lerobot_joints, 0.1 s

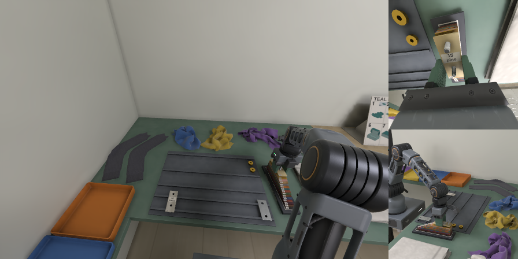R joints 21 24 97 0 59 -26, 499 -166 89, 0 0 -100, 9 -100 0, 35. Torso joints 405. Base. Camera 27 176 628, 80 9 -60, 11 -99 0
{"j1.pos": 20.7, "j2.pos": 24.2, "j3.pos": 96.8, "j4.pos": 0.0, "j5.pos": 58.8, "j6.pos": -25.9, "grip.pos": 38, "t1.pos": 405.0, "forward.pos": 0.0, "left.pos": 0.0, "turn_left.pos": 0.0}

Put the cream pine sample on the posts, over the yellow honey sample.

{"j1.pos": 20.8, "j2.pos": 24.5, "j3.pos": 96.9, "j4.pos": 0.0, "j5.pos": 58.4, "j6.pos": -26.0, "grip.pos": 30, "t1.pos": 405.0, "forward.pos": 0.0, "left.pos": 0.0, "turn_left.pos": 0.0}
